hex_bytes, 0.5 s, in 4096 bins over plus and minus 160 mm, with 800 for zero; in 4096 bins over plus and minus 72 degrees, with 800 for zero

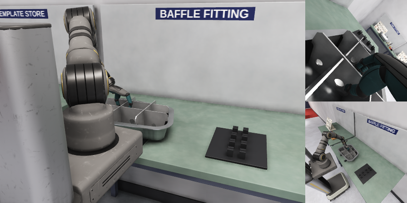R -126 403 1026, 10 99 -7, 93 -12 -35, 24, tips 13 21 104, 20 57 105, 6 58 106. Base. Camera 483, 0 34 94, 100 0 0

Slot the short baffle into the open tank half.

7A093F3C181E8067FF8CB8007978008038718008018697F6800800800
